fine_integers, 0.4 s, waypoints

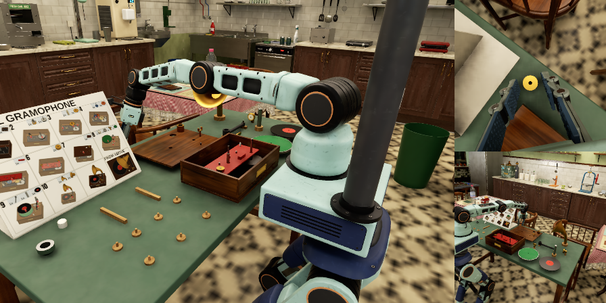R 788 -43 28, 22 28 -93, 79 -62 -1, 42. Base. Camera -115 661 530, 46 -78 -42, -85 -52 3
78808,-4253,2831,-26450,-12808,-4833,4219,0,0,0

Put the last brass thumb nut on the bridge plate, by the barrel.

78808,-4253,2431,-26450,-12811,-4849,4219,-2,5,1
